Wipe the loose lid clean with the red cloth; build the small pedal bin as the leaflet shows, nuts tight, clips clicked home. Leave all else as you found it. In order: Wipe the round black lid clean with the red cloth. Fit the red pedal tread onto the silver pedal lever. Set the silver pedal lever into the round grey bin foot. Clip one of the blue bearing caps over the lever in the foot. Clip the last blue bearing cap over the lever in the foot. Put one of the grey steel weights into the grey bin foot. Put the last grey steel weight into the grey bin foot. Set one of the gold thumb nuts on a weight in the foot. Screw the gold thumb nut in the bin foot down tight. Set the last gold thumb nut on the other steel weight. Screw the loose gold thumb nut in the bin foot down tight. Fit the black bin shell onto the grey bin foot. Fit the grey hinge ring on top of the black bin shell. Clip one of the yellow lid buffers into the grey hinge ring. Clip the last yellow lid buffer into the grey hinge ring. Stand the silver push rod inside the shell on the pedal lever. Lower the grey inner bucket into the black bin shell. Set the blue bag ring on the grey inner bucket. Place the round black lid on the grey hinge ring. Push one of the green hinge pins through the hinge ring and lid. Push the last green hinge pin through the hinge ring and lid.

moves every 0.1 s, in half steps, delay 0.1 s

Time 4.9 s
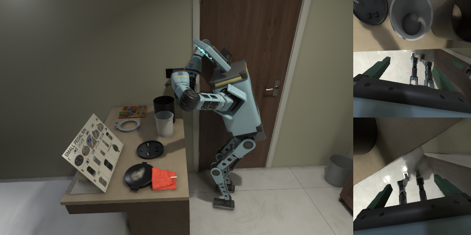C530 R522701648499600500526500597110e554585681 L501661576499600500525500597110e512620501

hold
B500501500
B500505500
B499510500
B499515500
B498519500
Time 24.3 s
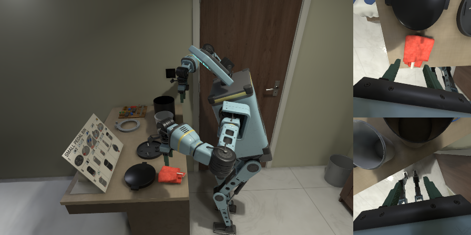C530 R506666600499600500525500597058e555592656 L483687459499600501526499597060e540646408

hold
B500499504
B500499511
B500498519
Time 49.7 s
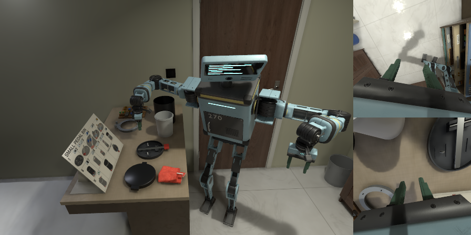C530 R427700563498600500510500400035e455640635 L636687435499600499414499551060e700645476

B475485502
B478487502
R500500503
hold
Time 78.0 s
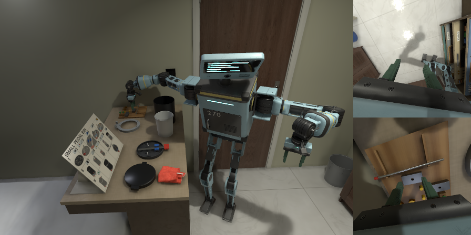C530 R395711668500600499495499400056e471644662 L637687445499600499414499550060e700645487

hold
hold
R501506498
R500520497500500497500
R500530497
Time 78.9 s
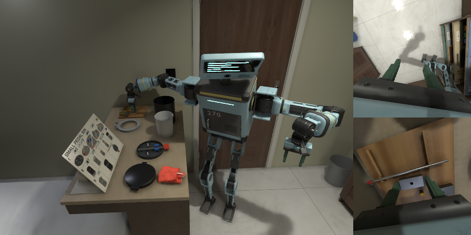C530 R394718668501600499495499400066e469647661 L637687445499600499414499550060e701645487

R500500500
hold
R500500500500500500460
R500500500500500500460
R500500500500500500460
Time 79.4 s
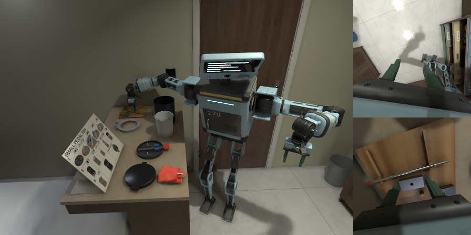C530 R394718668501600499495499400062e469647661 L637687445499600499414499550060e701645487

R500500500500500500490
R500484500500498500490
R501458498500498500490
R507442480500492500500
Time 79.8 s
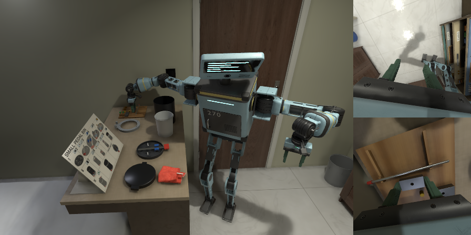C530 R394717667501600499495499400060e469647661 L637687445499600499414499550060e701645487

R518440446500482500500
R529450414500472500500e528480519
R536464392500468500500e524488515
R540474380498464499500e516490509
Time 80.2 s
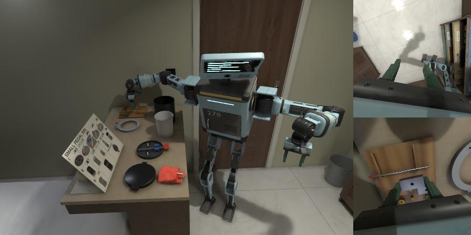C530 R398705657501600500508500400060e474641664 L637687445499600499414499550060e700645487

R541480376498462499500e502494501
R541486376498462499500
R540488373497462500500
R542490374498462499500
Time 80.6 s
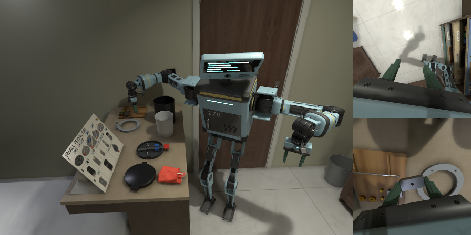C530 R407700631500600500535500406060e476640665 L637687445499600499414499550060e700645487

R540490373498460499500e465508476
R539490374500458500500e457512468
R539492374500460500500e452510461
R541494376498460499500e446512452
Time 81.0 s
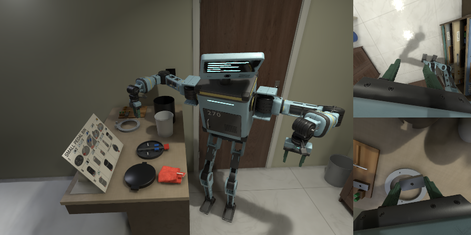C530 R415698603500600500562500421060e468640659 L637687445499600499414499550060e700645487

R539492374498458499500
R539494374500458500500
R539496374500460500500
R539498374500460500500
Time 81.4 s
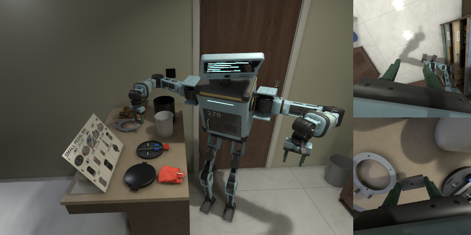C530 R424697576500600500583500444060e455643646 L637687445499600499414499550060e700645487

R539498374500460500500
R541500376498462499500
R539502377497462500500
R538508376499462502500e467516383
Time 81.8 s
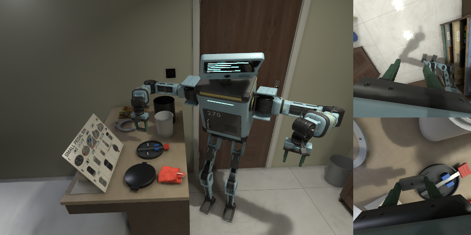C530 R433696548500600500596500471060e443647625 L637687445499600499414499550060e700645487

R538512376500464500500e476512375
R535520384500468500500
R531534398498470499500
R524546428497476500500
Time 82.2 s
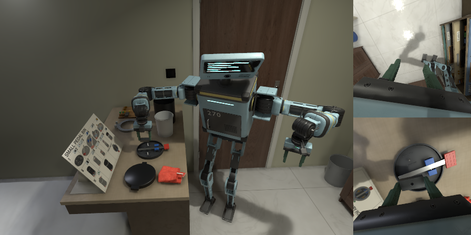C530 R441699522500600501600500498060e438651598 L637687445499600499414499550060e700645487

R511552466499486502500
R503542492500494500500
R499520502
hold
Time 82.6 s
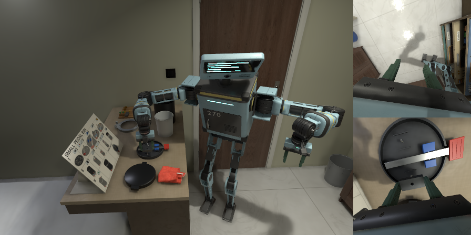C530 R444709512500600500599500510060e438655589 L637687445499600499414499550060e700645487

hold
hold
R500506500497500500500
R500512500
R499512502497500500500
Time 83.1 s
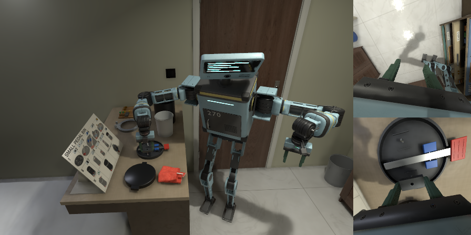C530 R444710512500600499599500510060e438656589 L637687445499600499414499550060e700645487

R500510500
R500508500
R500506500
hold
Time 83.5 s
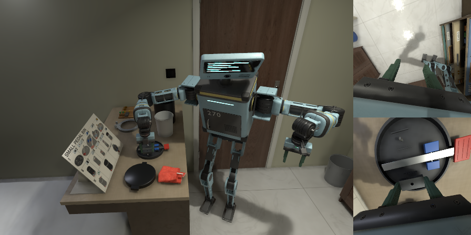C530 R444713512500600498599500510060e438657590 L637687445499600499414499550060e700645487

hold
hold
R500510500
R500520500
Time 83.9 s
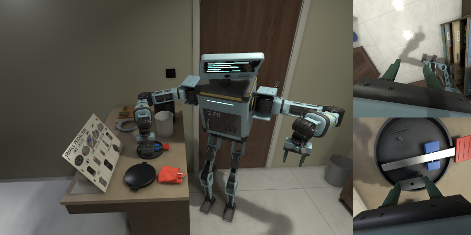C530 R444714512500600498599500510060e438657590 L637687445499600499414499550060e700645487

R500524500
R500520500
R500512500
hold
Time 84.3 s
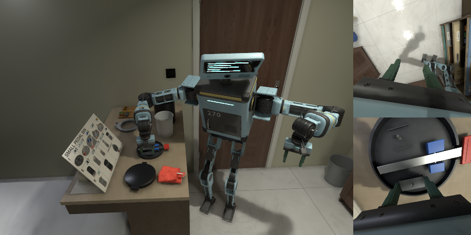C530 R444718512500600498599500510060e438659590 L637687445499600499414499550060e700645487

hold
R500504500500500500510
R500504500500500500507
hold
hold
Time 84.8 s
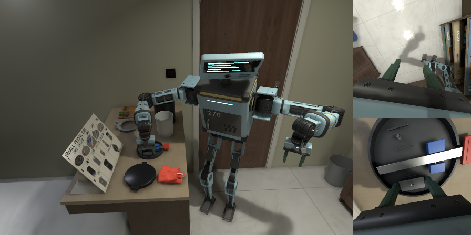C530 R444719512500600498599500510067e438659590 L637687445499600499414499550060e700645487

R502482501
R502454501499502502500
R491438518500510503500
R477438548499520504500
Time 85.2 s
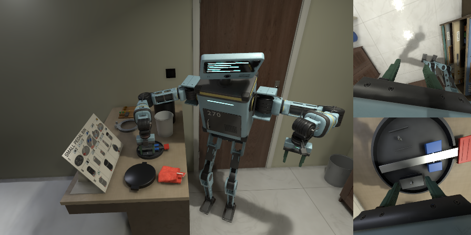C530 R444714512500600498600501510067e438657590 L637687445499600499414499550060e700645487

R461448578498528506500
R452462604500534507500
R447474618500538507500
R445482621500540507500
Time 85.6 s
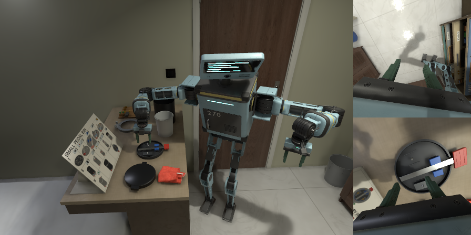C530 R437703528495600497599505490067e438652606 L637687445499600499414499550060e700645487

R445486621498540509500
R446488619496540509500
R447490620496542509500
R446492622496544509500e555480594
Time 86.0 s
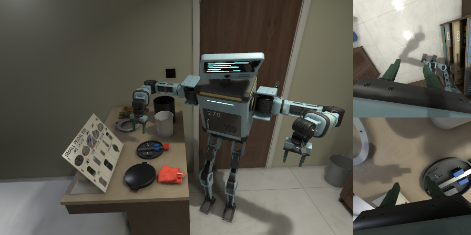C530 R424700554488599498591510460067e446646631 L637687445499600499414499550060e701645487

R445492621494544508500
R445494621493542510500
R446498622493542510500
R448496623491542508500e561490558
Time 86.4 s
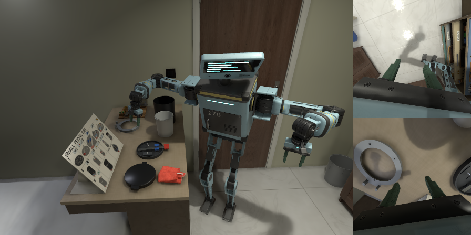C530 R413698581481598498573513432067e459641650 L637687445499600499414499550060e701645487

R446496622491542508500e557498550
R447498620490542510500e552498541
R445498621490542510500e545498534
R446502622490540510500e540502527
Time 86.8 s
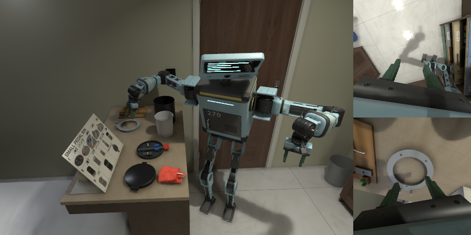C530 R401698608474596498546511412067e471640662 L637687445499600499414499550060e701645487

R445504621488538509500e530508520
R446508619488536509500e518514513
R449518612488534509500e510516507
R455534596491530508500e502518501
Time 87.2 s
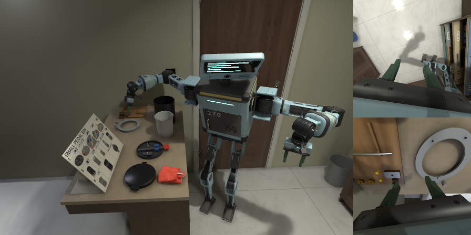C530 R389699634467595499518505402067e478642666 L637687445499600499414499550060e701645487

R469546569492524507500
R483552532495514504500
R495544506
R500522497
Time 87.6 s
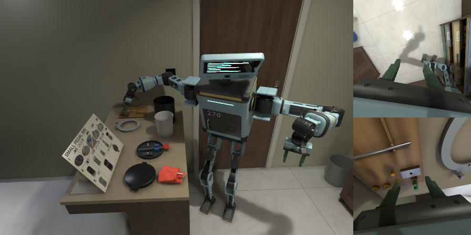C530 R382708650463593499500499400067e477645666 L637687445499600499414499550060e700646487

R500504497502500501500
hold
hold
R500512500
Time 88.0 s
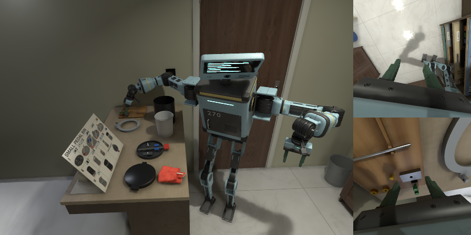C530 R382711650463593499500499400067e477646666 L637687445499600499414499550060e700646487

R500526500
R500528500
R500524500e498512499
R500514500
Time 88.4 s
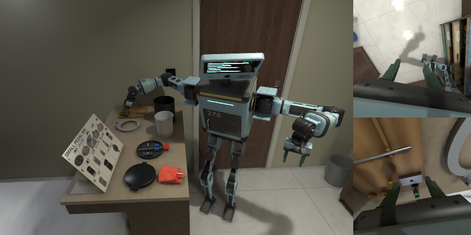C530 R382715650463593499500499400067e476647665 L637687445499600499414499550060e700646487

R500504500
hold
hold
R500500500500500500460
R500500500500500500460
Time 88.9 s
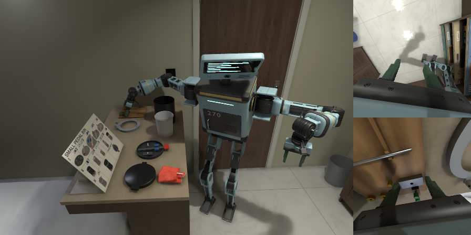C530 R382717649463593499500499400067e476648665 L637687445499600499414499550060e700646487

R500500500500500500460
R500500500500500500490
R500486500500500500490
R500462500500498500490
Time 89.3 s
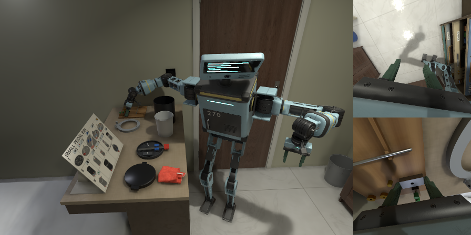C530 R382717650463593500500500400060e476648665 L637687445499600499414499550060e700646487

R509444484501490498500
R524438458504480495500
R538446429505470494500e512486507
R549460407503462492500e506492505
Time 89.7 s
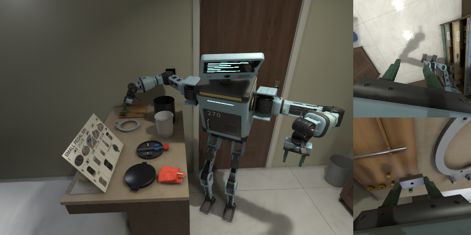C530 R385705644465594498510501401060e478644666 L637687445499600499414499550060e700646487

R556470395503458492500e503492502
R560478390503456492500e497492498
R561484388502454491500e490496493
R559486387500452493500e481498488
